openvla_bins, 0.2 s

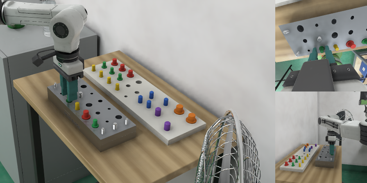R -207 7 1258, -5 84 54, 59 46 -66, 29. Base. Camera 1560, 5 -84 -54

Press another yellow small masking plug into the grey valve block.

133 116 126 128 128 128 78 128 128 128
